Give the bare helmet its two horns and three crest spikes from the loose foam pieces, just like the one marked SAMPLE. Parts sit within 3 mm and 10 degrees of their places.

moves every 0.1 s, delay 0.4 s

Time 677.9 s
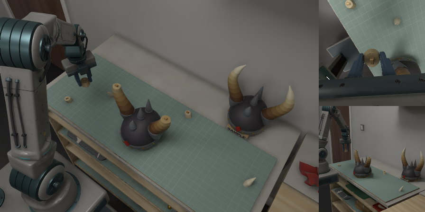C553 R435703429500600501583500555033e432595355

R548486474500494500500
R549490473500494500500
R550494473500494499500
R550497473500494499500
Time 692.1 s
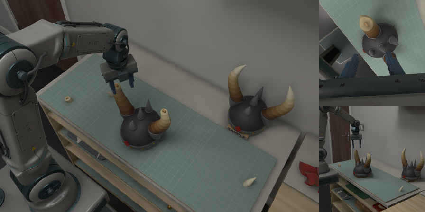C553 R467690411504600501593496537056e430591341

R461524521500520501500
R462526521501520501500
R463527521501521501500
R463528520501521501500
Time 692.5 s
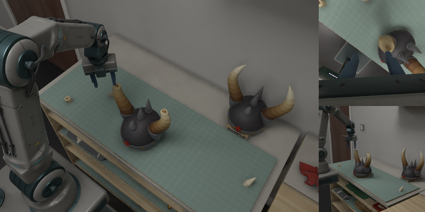C553 R449697421503600501600497508056e431592348

R464528520500521501500
R465529520500521501500
R465530519501521501500
R465531518501520501500
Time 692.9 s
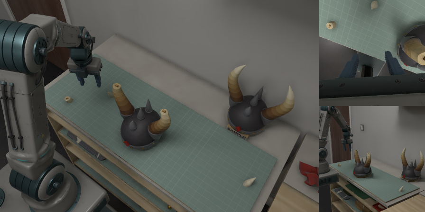C553 R433708430502600501598498478056e431596360

R466532518501520501500
R467533518500520501500
R469534517500521501500
R471535516501521501500
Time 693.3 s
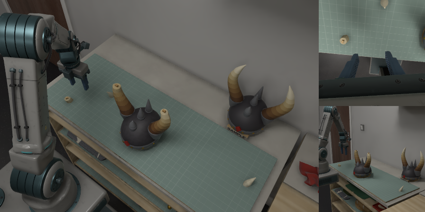C553 R417722438501600500585499447056e426603374

R476534513501520501500
R482531510500520500500
R489524506500517500500
R495518503500512500500
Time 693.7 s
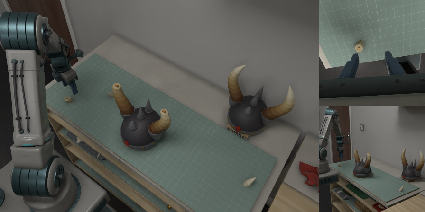C553 R404736446500600500566500425056e418612388

R499510501501507501500
hold
R500500500500500500500
hold
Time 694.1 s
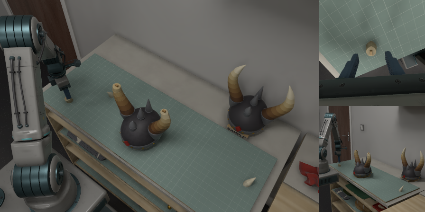C553 R398746448500600500547499412056e411620395

hold
R500511498
R500521498500500500488
R499523499
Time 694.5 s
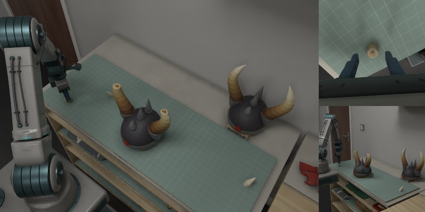C553 R398748449500600500544500410056e411620395

R500515500500500500494
R500508499
R501505500
hold
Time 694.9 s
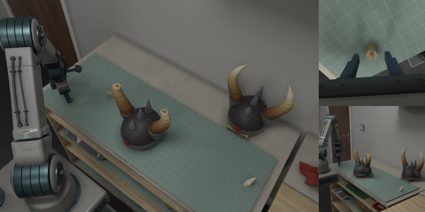C553 R398754448500600500544500410044e410624399

hold
hold
R500500500500500500481
hold
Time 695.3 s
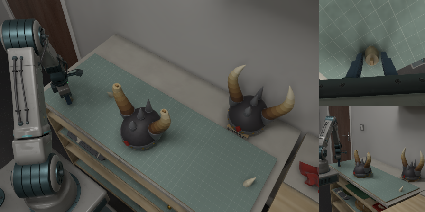C553 R398758448500600500544500410038e410626400

hold
hold
hold
hold
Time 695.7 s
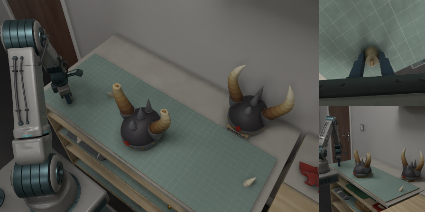C553 R398757448500600500544500410029e410626400

R501491499
R502481499
R506474497500496500500
R510472496500492500500
R513470494500486500500
R516469493500482500500
